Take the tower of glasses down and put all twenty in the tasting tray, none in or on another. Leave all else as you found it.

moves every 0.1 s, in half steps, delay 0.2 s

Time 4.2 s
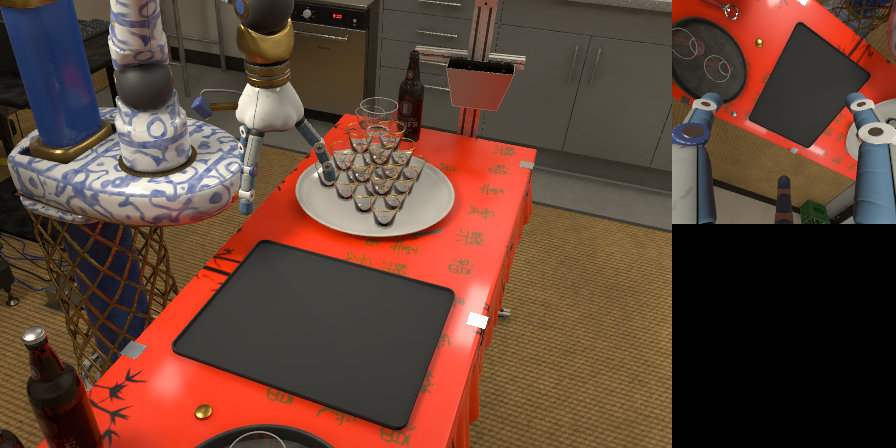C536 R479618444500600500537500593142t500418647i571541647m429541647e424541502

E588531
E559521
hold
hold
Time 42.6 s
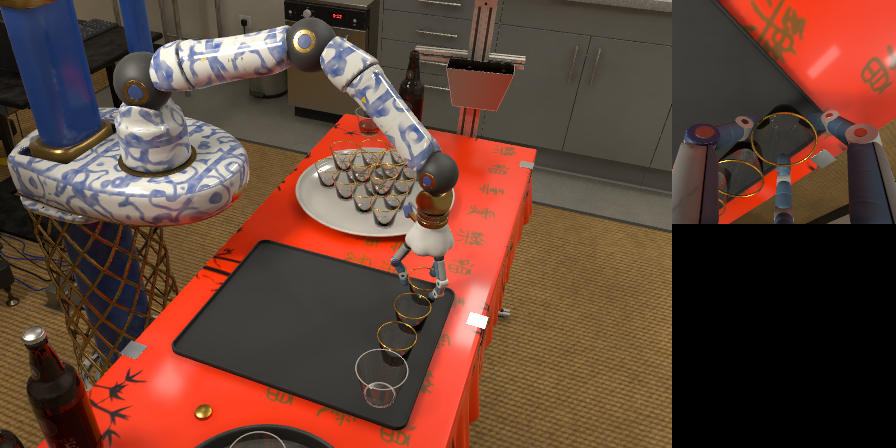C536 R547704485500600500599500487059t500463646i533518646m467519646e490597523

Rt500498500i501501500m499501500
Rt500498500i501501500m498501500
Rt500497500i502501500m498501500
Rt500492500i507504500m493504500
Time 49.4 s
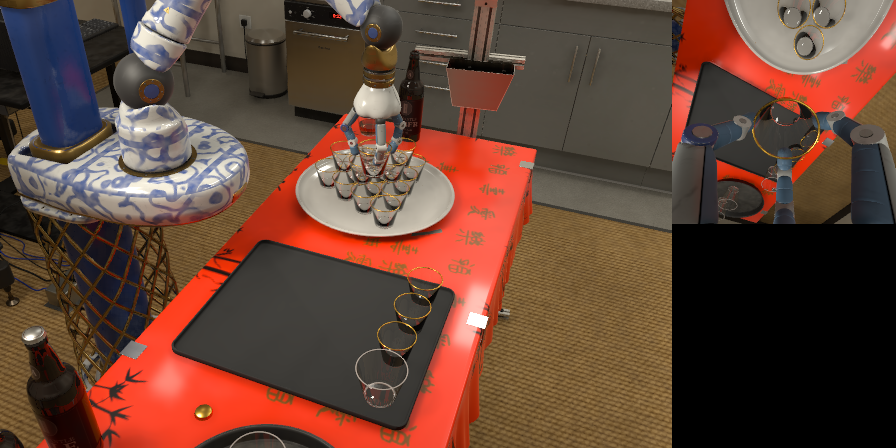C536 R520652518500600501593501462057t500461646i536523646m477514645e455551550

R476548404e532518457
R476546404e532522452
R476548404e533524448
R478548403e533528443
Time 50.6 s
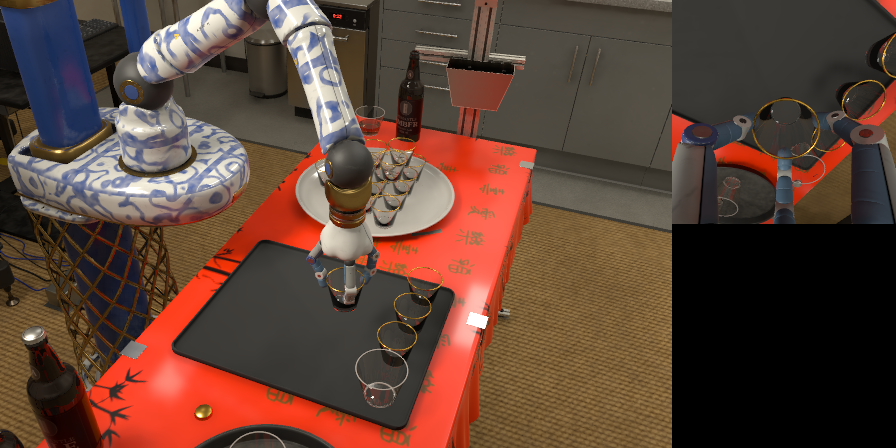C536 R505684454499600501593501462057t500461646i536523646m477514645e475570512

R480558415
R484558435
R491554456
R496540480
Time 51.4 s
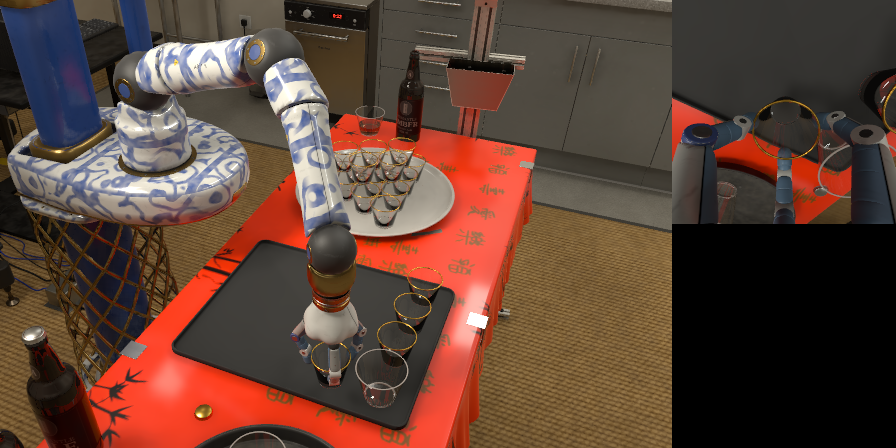C536 R500704431500600501592500462056t500461646i536524646m477514645e476591489

R501504502t500504499i494496499m504499499
Rt500500501i500500501m501500500
Rt500499500i501500500m499500500
R501502502t500499500i501500500m498501500
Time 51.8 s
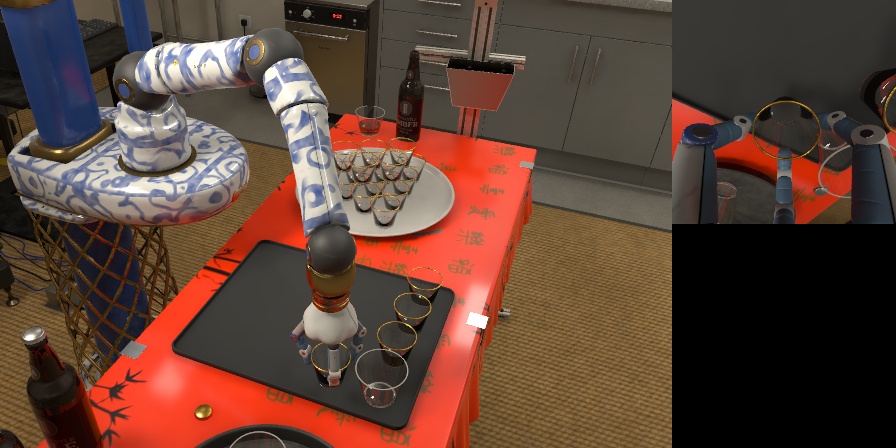C536 R500704431500600501592500462057t500461646i536524646m476514645e476591489

Rt500498500i501501500
Rt500497500i502501500m497502500
Rt500491500i508503500m488507501
R500496500t500487500i513505500m480511501
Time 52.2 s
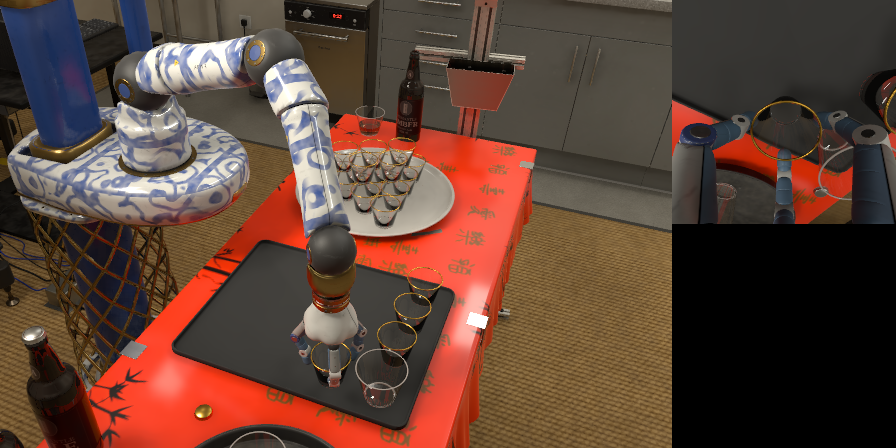C536 R500705431500600500592500462061t500459647i538525646m475515645e476591489

R500484500t500486500i514506500m479512501
R500470500i508503500
R499452503t500496500i503500500e497470519
R499440509i499499500e495462526
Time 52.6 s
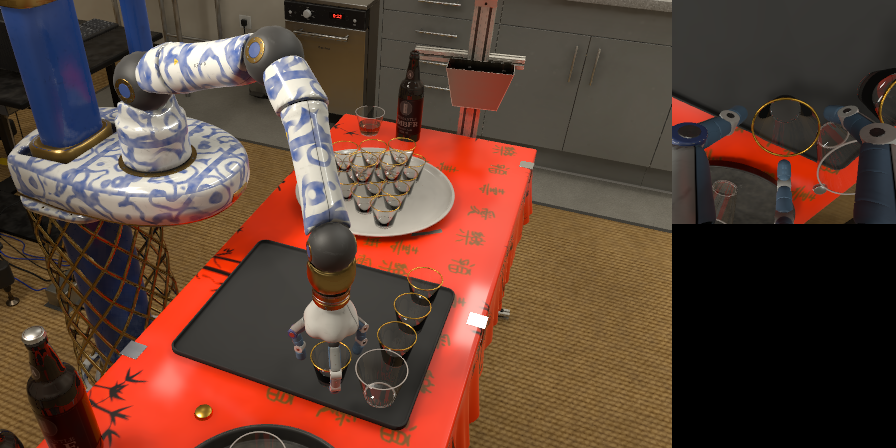C536 R500702431500600500592500462096t500444647i551530647m455527647e476590490

R501448534500500500500i498499500
R502466562i498499500m499500500
R504480589
R505486606
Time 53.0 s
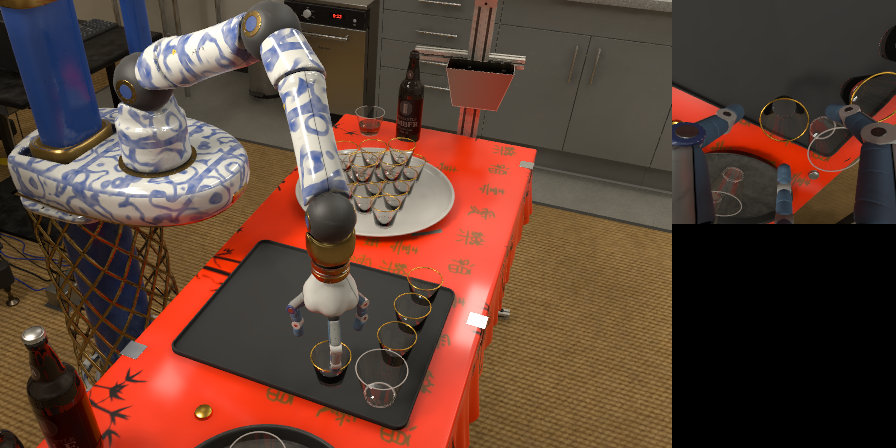C536 R500692436501600500592499462100t500442647i551530646m451529647e475582495

R503486611
R503486611e496458575
R503488613e494464576
R505488612e487466573
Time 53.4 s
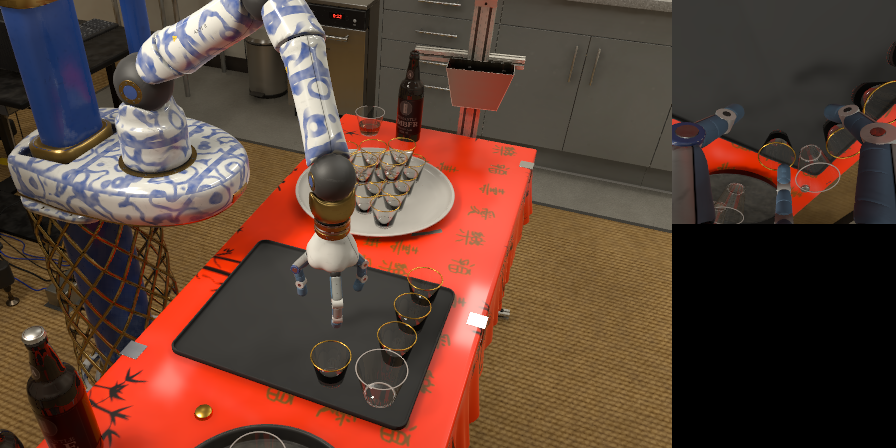C536 R500688459501600499592499462100t500442647i550529646m450529647e474570509

R504488611e483468570
R503488613e481470570
R503488613e479474569
R503488611e476478568
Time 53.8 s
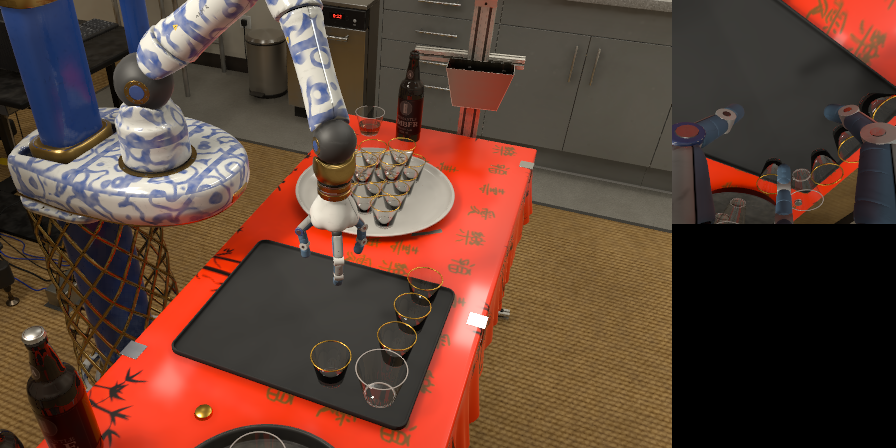C536 R501686483500600499592499462100t500442647i550529646m450529647e471562526

R504488611e474480567
R504488611e470484564
R503488611e468486563
R503488613502500499500e468488563
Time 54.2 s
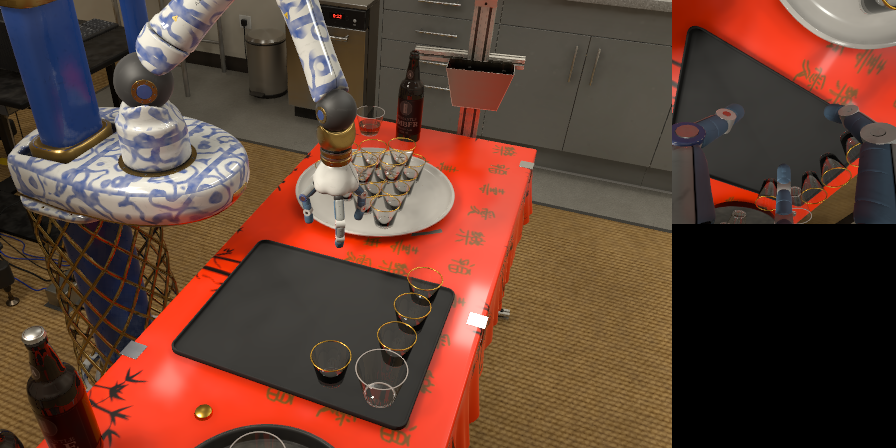C536 R502683508500600499592500462100t500442647i550529646m450529647e465557541

R504488611
R504486611
R504486611
R503488611
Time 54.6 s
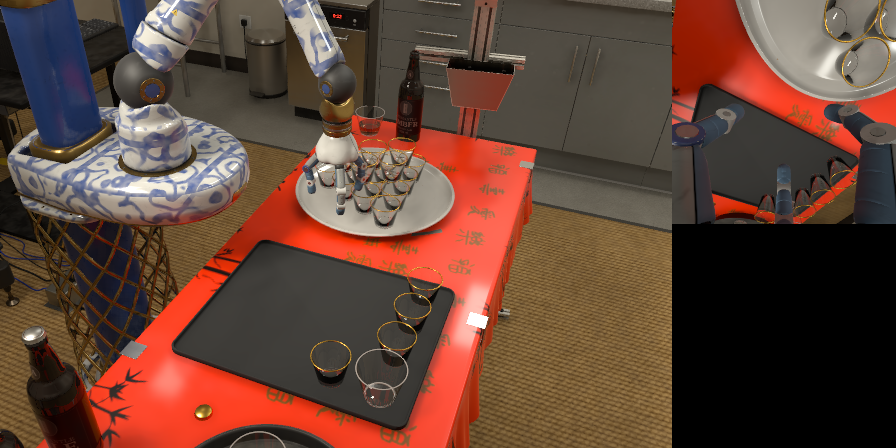C536 R502680533501600500592499462100t500442647i550529646m450529647e458554555

R503488611
R504488611e466510555
R504488611
R503490613
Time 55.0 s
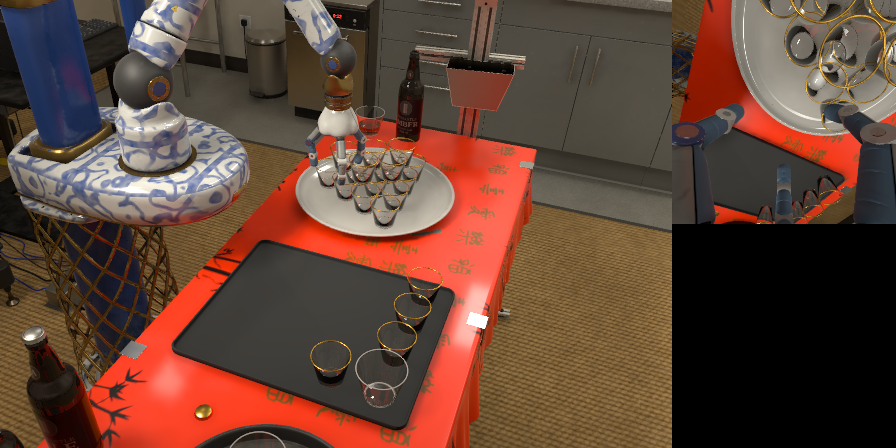C536 R503677557500600500592499462100t500442647i550529646m450529647e450554567

R504492611
R505496606
R502506590
R501514566
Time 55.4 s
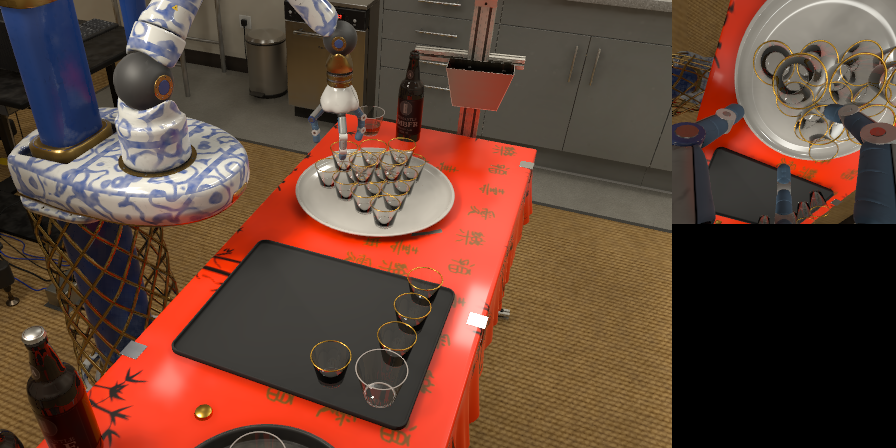C536 R504676579500600500592500462100t500442647i550529646m450529647e444557578

R502520536
R501520513e504516516
R501512502e501508508
hold
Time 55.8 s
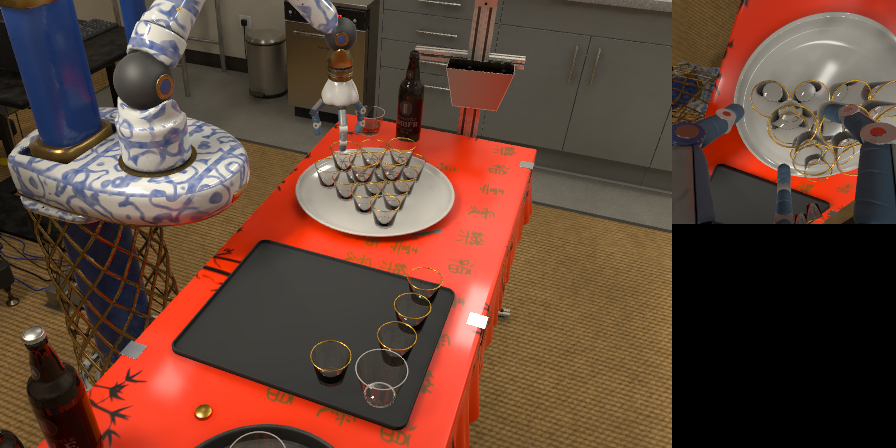C536 R504679594500600500592500462100t500442647i550529646m450529647e443562585

hold
hold
hold
R499514498t500505500i495497500m504498500
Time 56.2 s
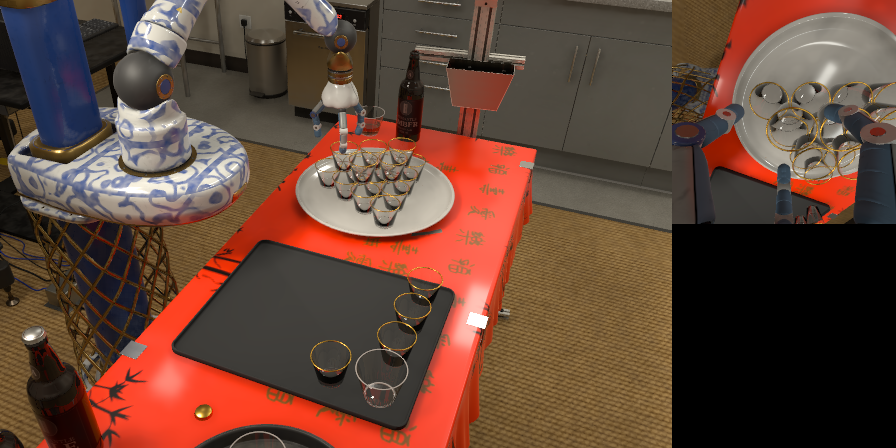C536 R504680594500600500592500462100t500442647i550529646m450529647e443563586

R498530496t500511500i490494500m509495500
R498534496t500511500i489494500m510494500
R501528497i490494500m510494500
R500518500t500507500i490494500m510494500
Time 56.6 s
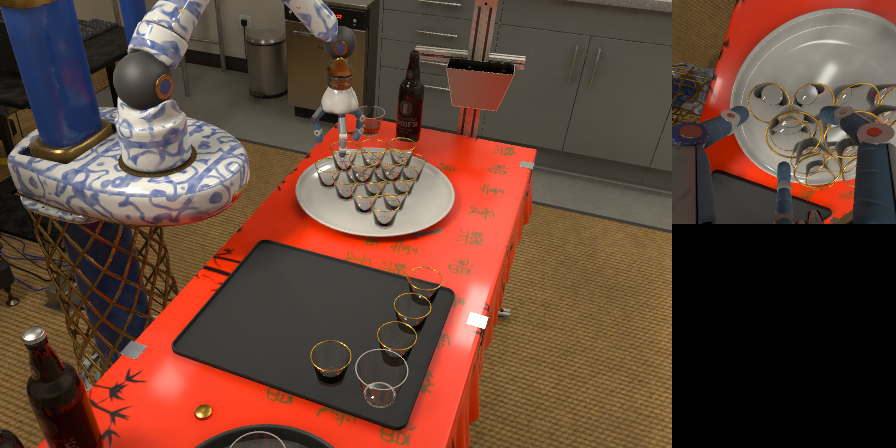C536 R504684594500600500592500462085t500450647i544526646m456526647e444565587

R500508500t500510500i490494500m511494500
Rt500512500i501501500m499501500
Rt500512500
Rt500513500
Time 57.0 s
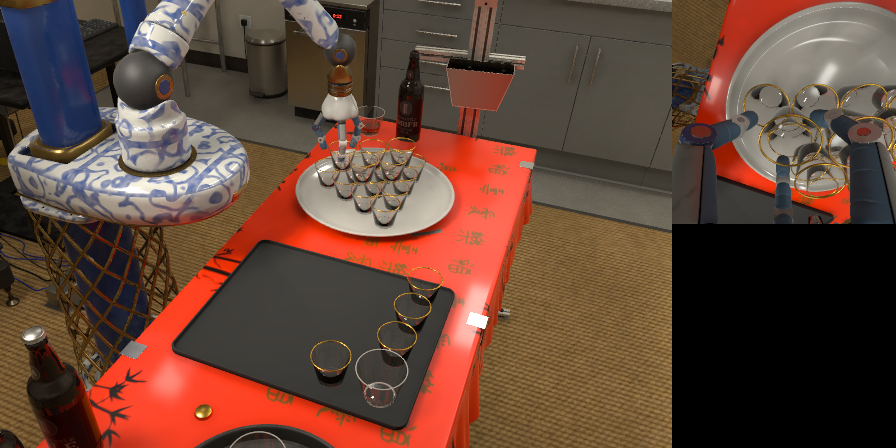C536 R504687593500600500592500462066t500461647i537520647m463520647e446567587

Rt500513500
Rt500507500i498499500m502499500
Rt500500499i493496499m508496499
R500500500t500501497i487493497m513493497
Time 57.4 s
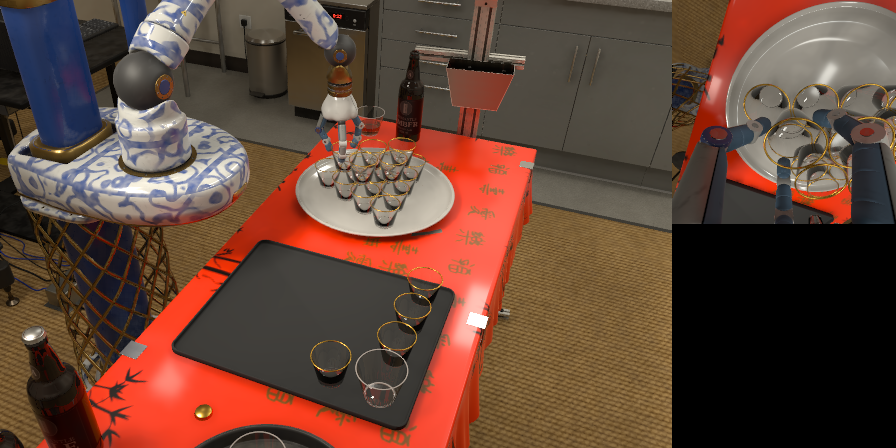C536 R504688593500600500592500462061t500476647i539523647m460523647e447567587

Rt500504497i486492497m514492497
Rt500506497i487495497m513495497
Ri488496498
R500496500
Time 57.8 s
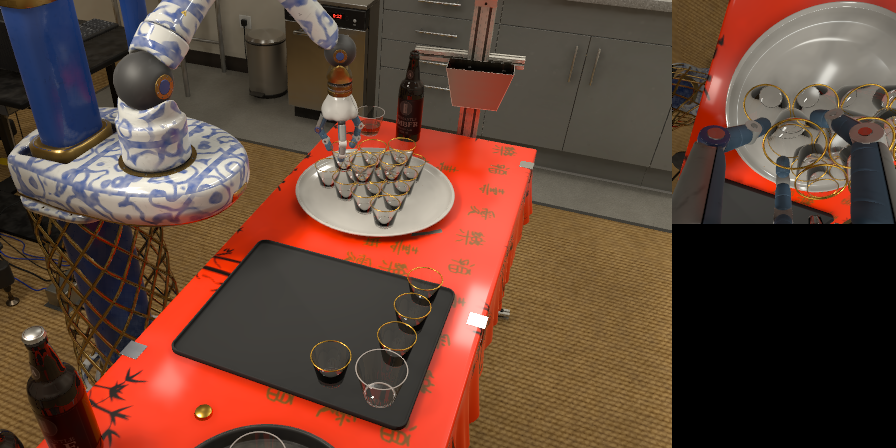C536 R504688593500600500592500462057t500475646i537520646m463520646e447567587

R500484500
R500466500i488496498
R499436498
R498414496
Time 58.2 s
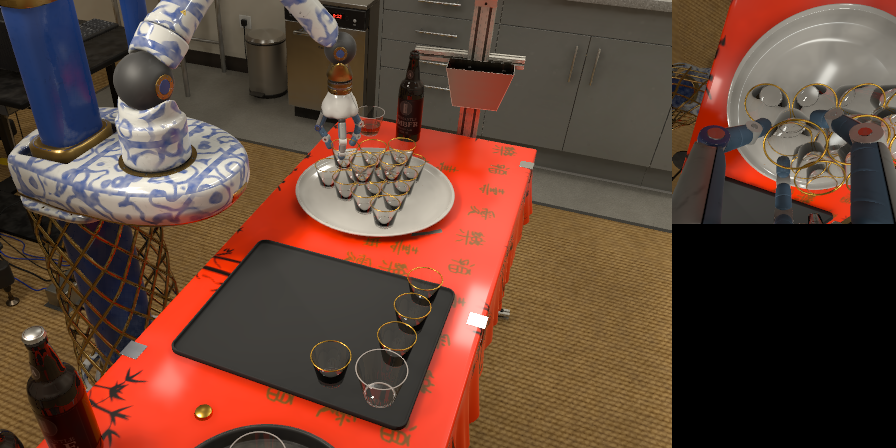C536 R504685594500600500592500462057t500475645i537520646m463520646e446566587

R499420481
R500440459498498501500e480468472
R501472428498494501500e498476468
R500498405501492502500e514478462
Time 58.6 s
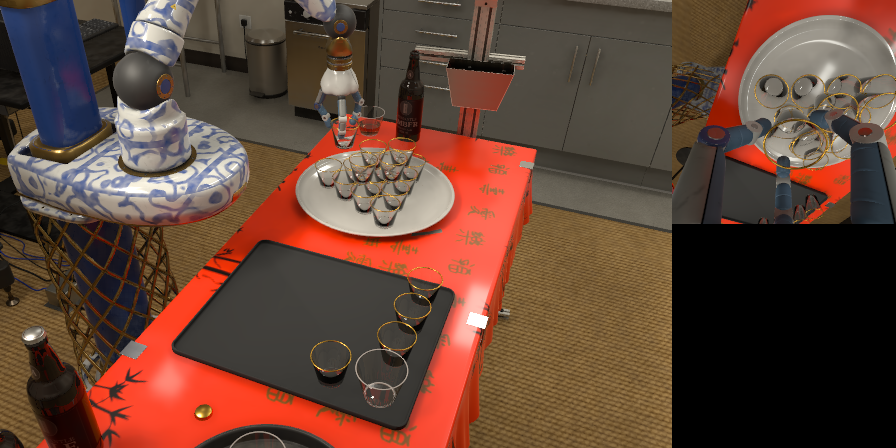C536 R504669591501600501593499462057t500475645i537520646m463520646e440558582

R501512392501492502500
R501518387498492501500
R501518387498492501500
R500518390498490501500
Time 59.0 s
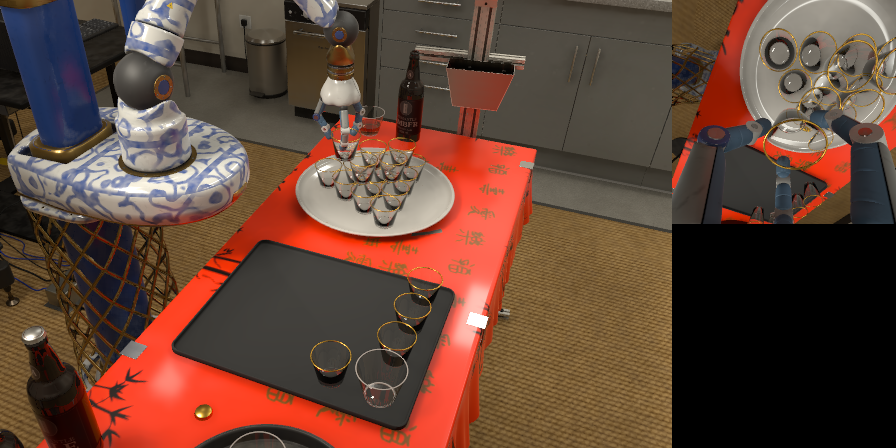C536 R504669570500600501595500468057t500475645i537520646m463520646e442553573

R500518390500490500500
R500518390499492498500t500504499i487496498m512496498
R500518390497492499500e536506457
R500518390498490501500e538512456
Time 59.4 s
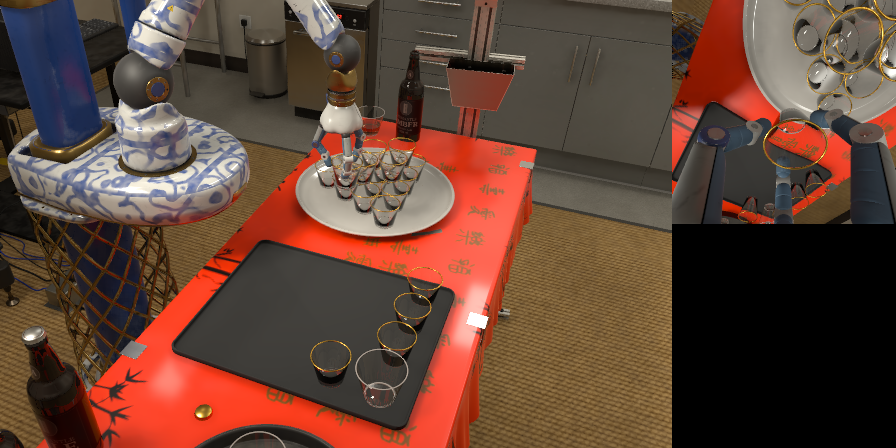C536 R504673545500600501597500474057t500475645i537520646m463520646e450551562

R502518389498490501500
R501518387500492500500
R500518390500492500500
R500518390497490499500m513496498
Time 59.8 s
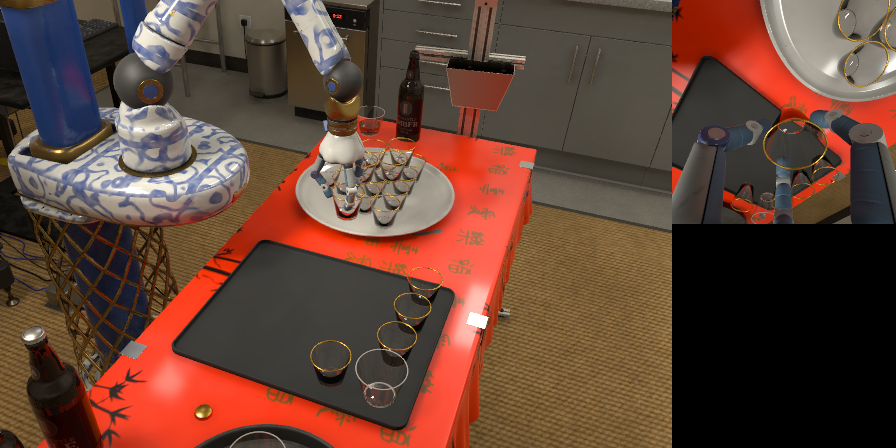C536 R505677524500600500598500481057t500475646i537520646m463520646e458553551

R500518390497490499500
R500518390500492500500e532526437
R500520390500492500500e532530435
R500520390497490499500e526532433
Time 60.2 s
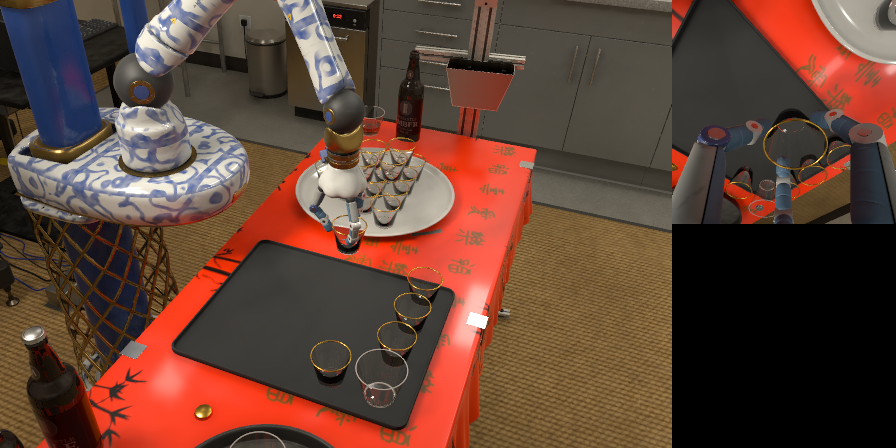C536 R505681497500600501599500488057t500475646i537520646m463520646e466557536

R500524390497492499500m513496497
R500530394499492498500i487497497
R499544399
R500556409497496499500t500504499
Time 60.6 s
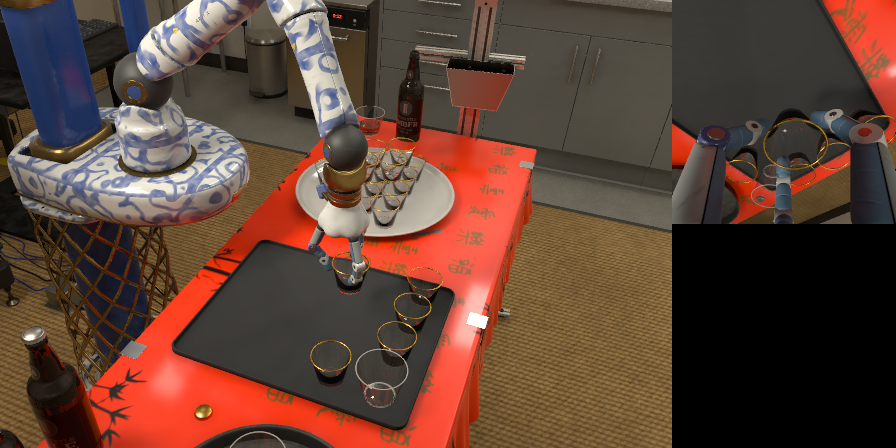C536 R505687472500600500600500495057t500475646i537520646m463520646e472564521

R500562437497498499500
R502562467
R501546487
R501528497
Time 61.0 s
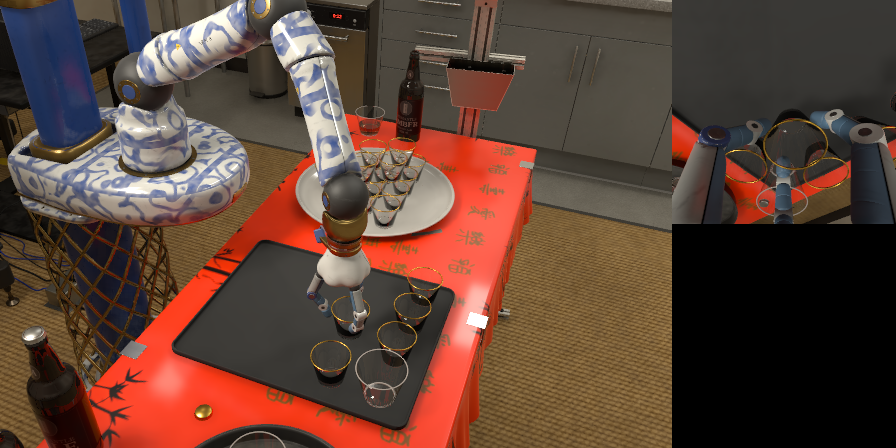C536 R505699455500600500600500497057t500475646i536521646m463520646e477576505

R500512500
Rt500503499i487496498
hold
hold
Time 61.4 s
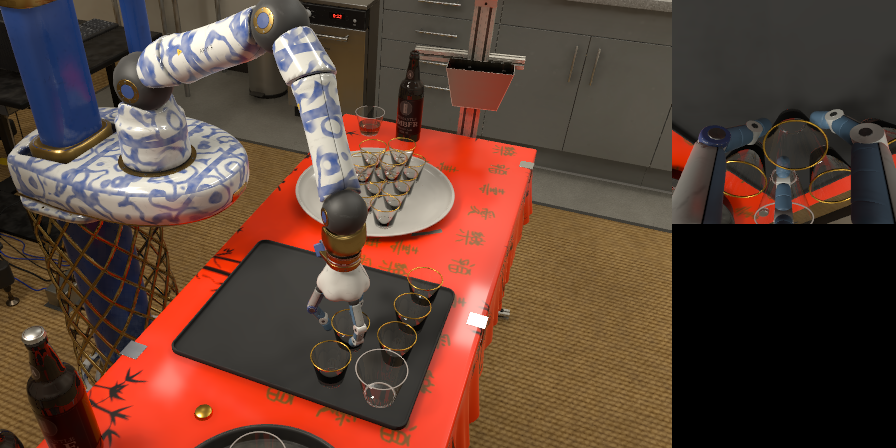C536 R505704454501600500600499497056t500475646i536521646m463520646e478581502

Rt500502499i493498499m506498499
R501502502t500501500i499500500m500500501
Rt500499500i501501500m499501500
Rt500498500i501501500m499501500
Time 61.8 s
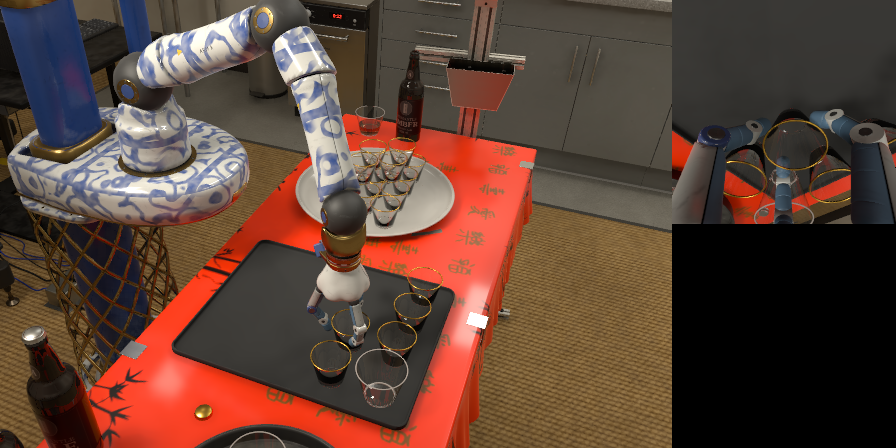C536 R505704454501600500600499497057t500475646i537520646m463520646e478581502

Rt500497500i501501500m499501500
Rt500497500i502502500m498501500
Rt500487500i507505500m493505500
R500498500t500479501i511507501m489507500
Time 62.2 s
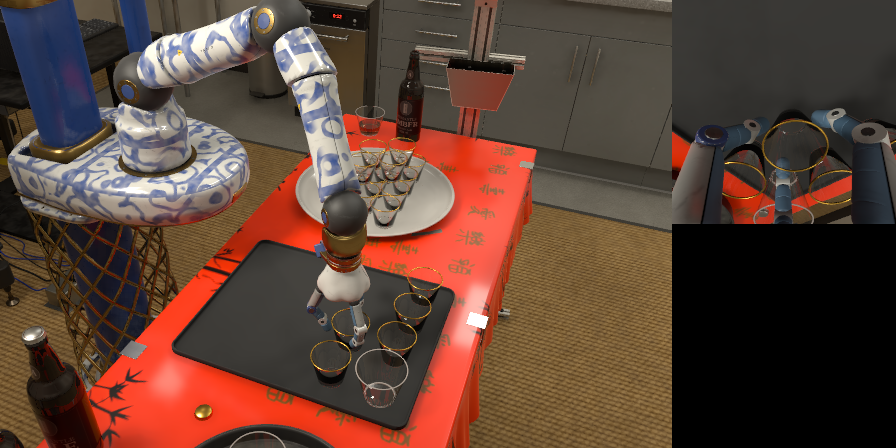C536 R505704454501600500600499497062t500472646i538521646m461521646e478581502

R500486500t500476500i515509500m486509500e502496510
R499470503t500482500i512507500m489507500
R500450511i506503500m495504500
R503434523500502500500i501500500m500501500
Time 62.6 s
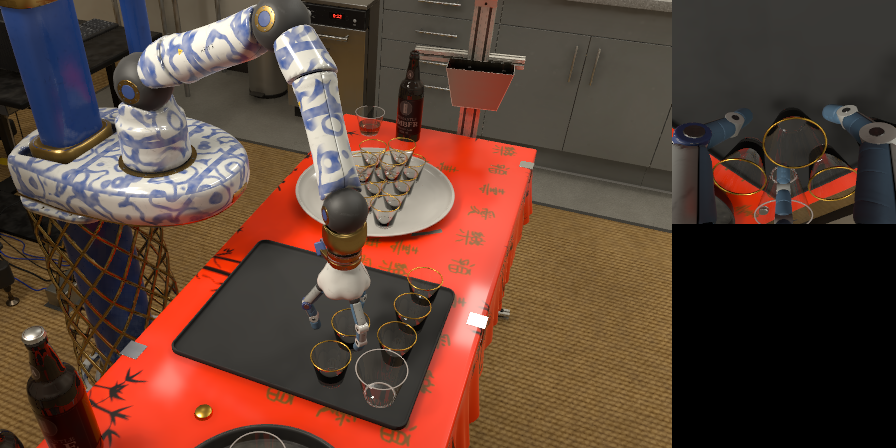C536 R505702455500600500600500497098t500448647i551530646m448529647e478581503

R504438552501508502500i498499500m502499500
R508450583501516502500i496498500m503498500
R509466596500526500500i496498500m504498500
R508478594500532500500
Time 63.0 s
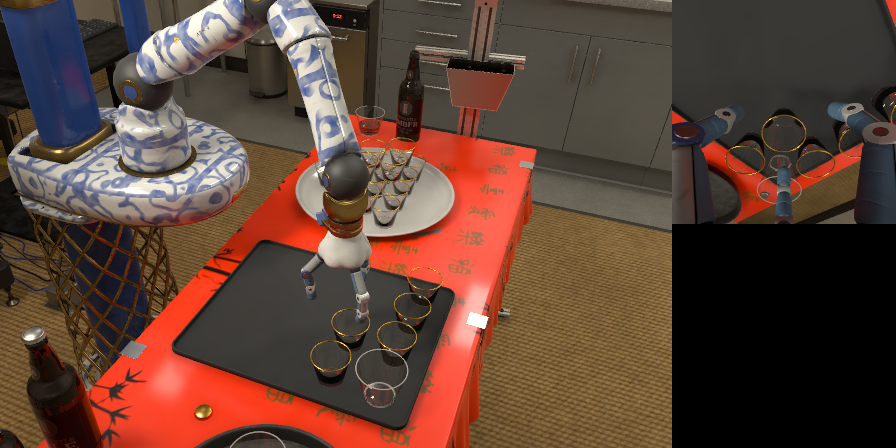C536 R506690463500600500600500493105t500442647i554531646m446531647e475571511

R509486591503534501500e495482573
R509490589503536501500
R509490589501536502500
R507490590501536502500
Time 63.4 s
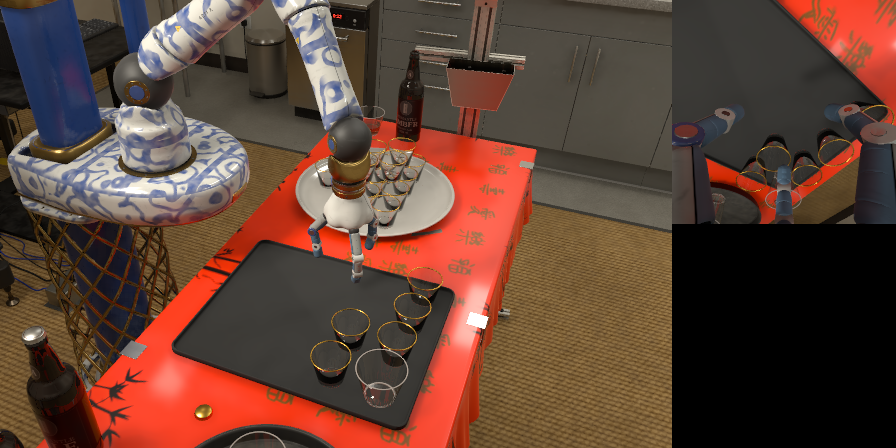C536 R508685481501600500596499473101t500442647i551529646m449530647e473564527

R509492589502536499500
R509492589502536499500
R509492589501536502500e483498570
R509492589500536500500e482502572
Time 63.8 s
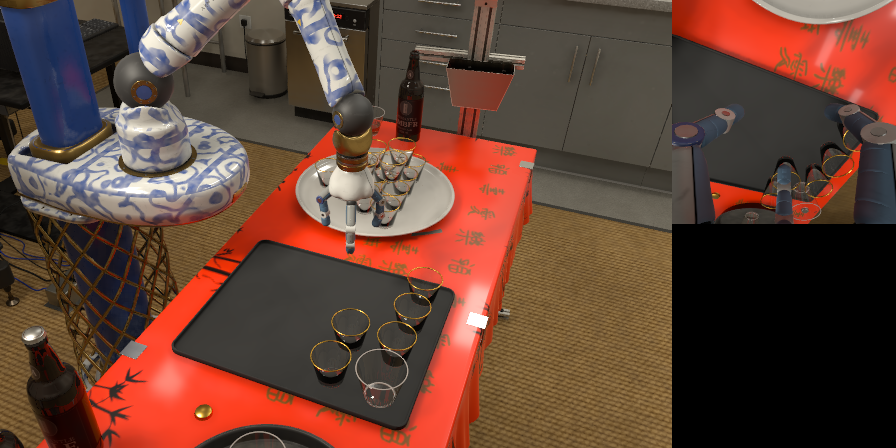C536 R509683503501600500583499444100t500442647i551529646m450529647e470561541

R508492592500534500500
R507492590502534499500
R509492589502536499500
R508490588500536500500
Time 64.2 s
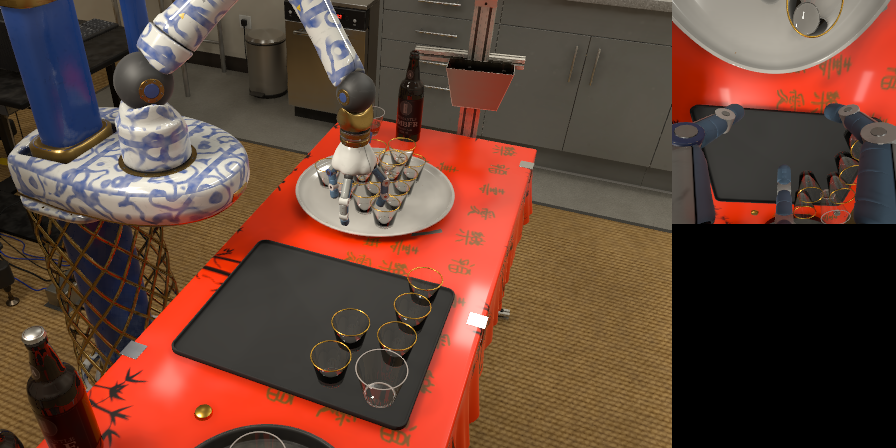C536 R511681521500600499567499426100t500442647i551529646m450529647e465561557

R509490589501536502500
R509492589502536499500e472514557
R509492589502536499500
R508492592500534500500
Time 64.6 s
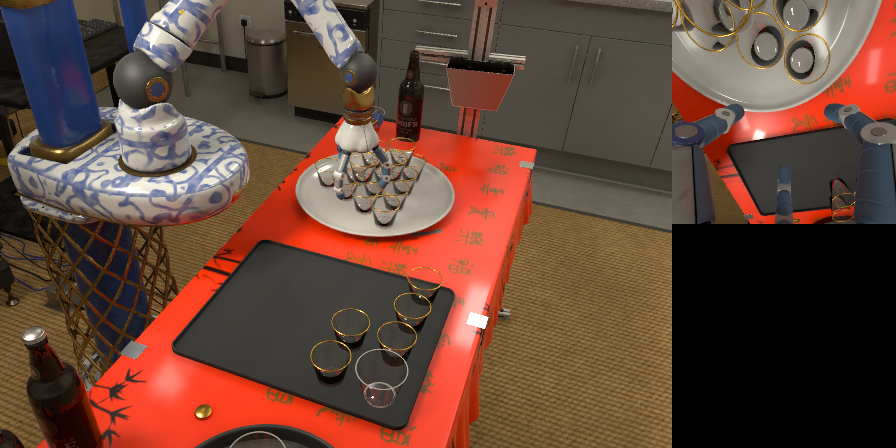C536 R513679543500600500542500409100t500442647i551529646m450529647e459562569

R509492596500530500500
R509494596502526499500
R508498583502516499500
R505502560500506500500e488520529
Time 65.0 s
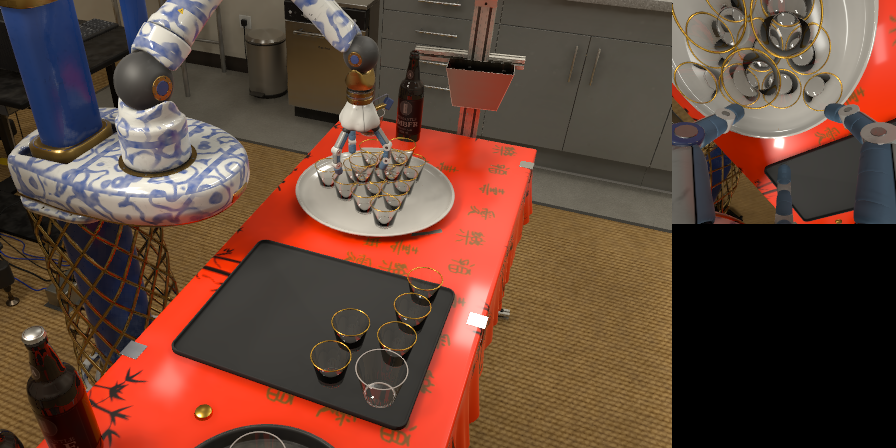C536 R515678564500600500518500402100t500442646i551529646m450529647e453566581

R504508535e495516519
R502514514502500499500e503510507
R501510502
R499504498
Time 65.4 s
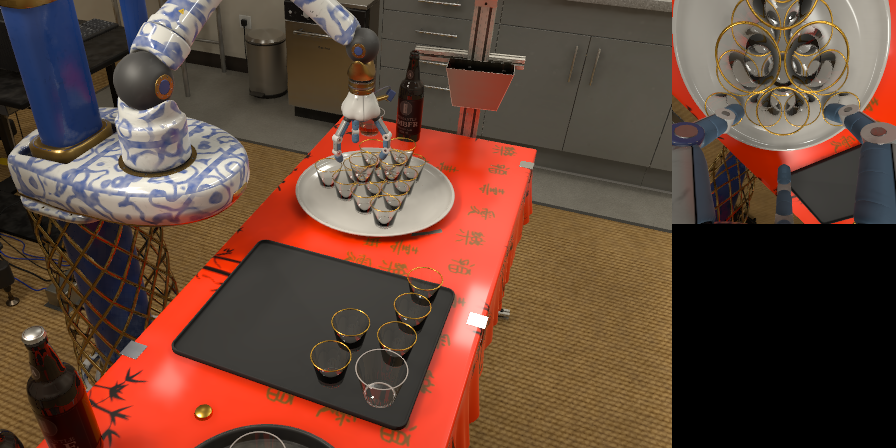C536 R516679575500600499513499401100t500442646i551529646m450529647e449570588

hold
hold
hold
R500514500t500503500i495497500m505497500
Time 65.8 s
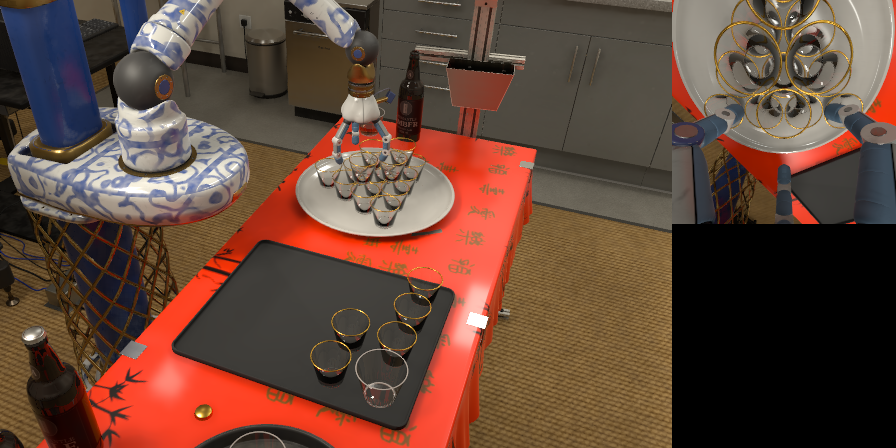C536 R516680575500600500513500401100t500442646i551529646m450529647e450570588

R501530502t500509500i490494500m510494500
R501534502t500509500i489494500m510494500
R500530500t500508500i489494500m510494500
R500520500t500505500i489494500m510494500
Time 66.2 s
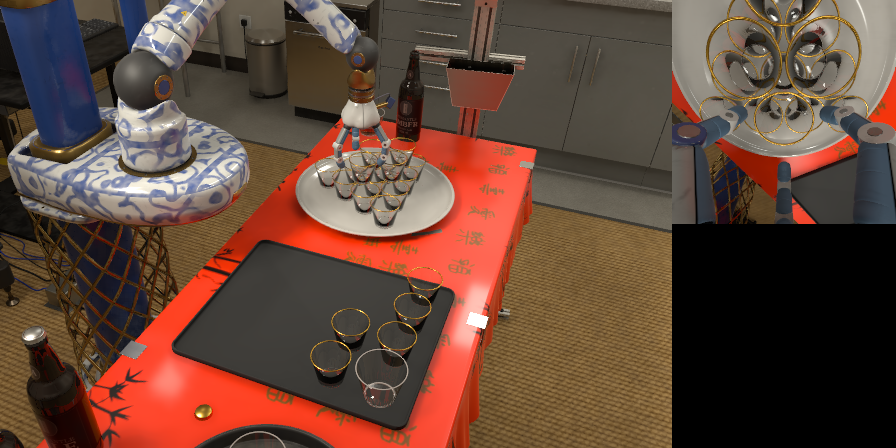C536 R516683575500600500513500401091t500446647i546527646m454527647e451572588

R500508500t500508500i490494500m510494500
Rt500501500i501500500m510494500
Rt500499500m510494500
Rm511494500
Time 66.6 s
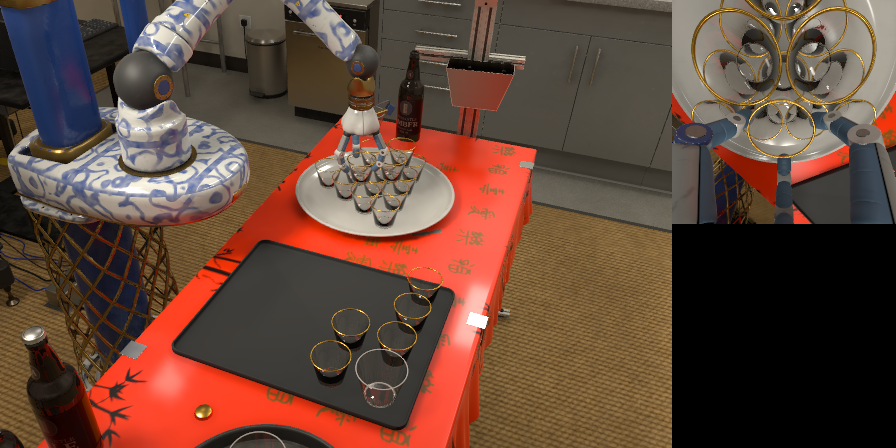C536 R516688575500600500513500401066t500454647i534521647m468519647e453574589

Rm511494500
Rt500502500i497498500m501499499
Rt500506499i492496499m503498497
Rt500510499i488493498m506496496
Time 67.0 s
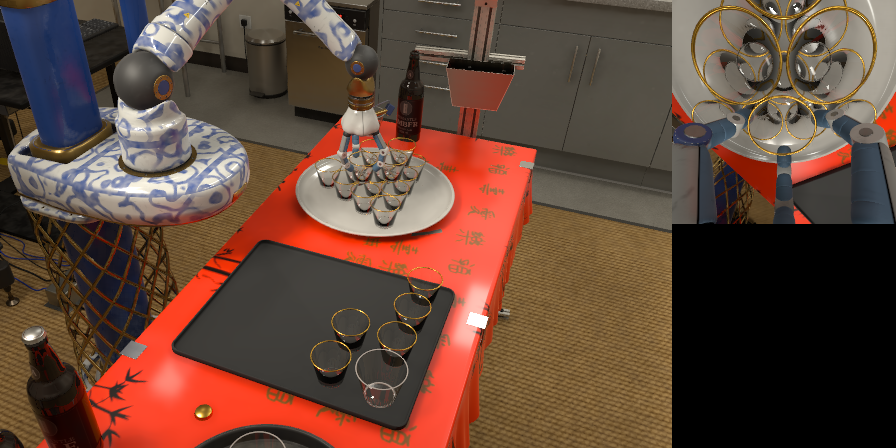C536 R516688575500600500513500401061t500453647i538521647m479512647e453574589

Rt500510498i489493497m508495496
Rt500509499
Ri490492498
Ri491492498
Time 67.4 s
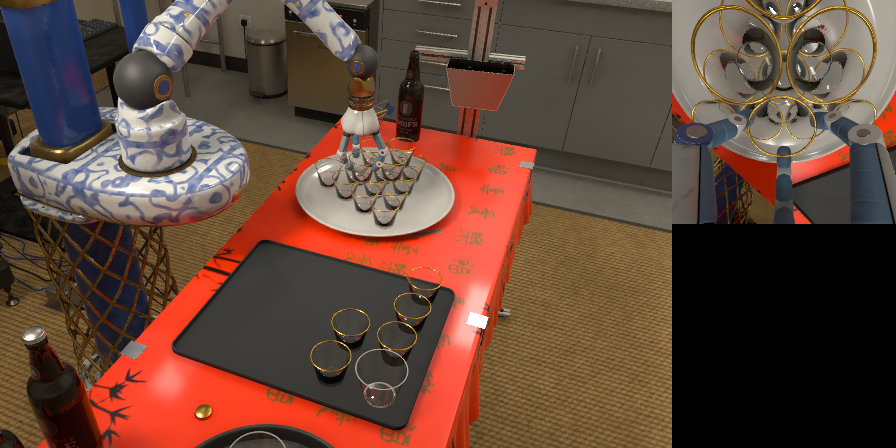C536 R516688575500600500513500401057t500455646i535521646m479512645e453574589

hold
R500498500
R499486498
R500474494
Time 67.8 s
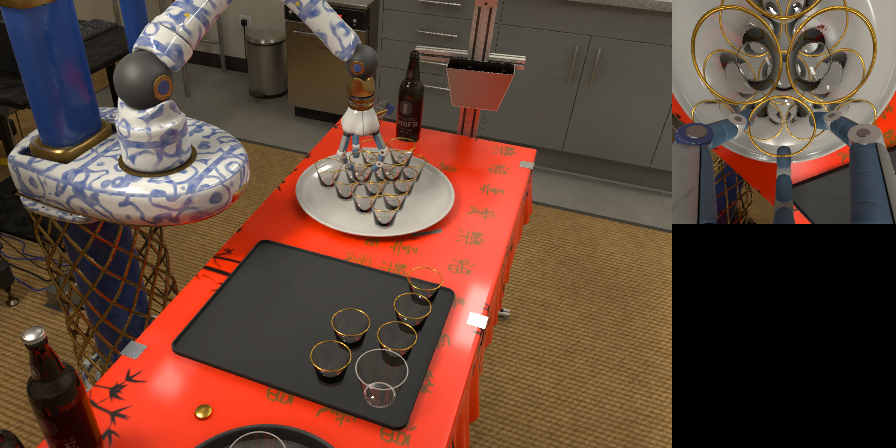C536 R516688575500600500513500401057t500455646i535521646m479512645e453574589

R499470470
R499472440m507497498
R499482414500504500500e518482469
R498494399501510502500e527490465
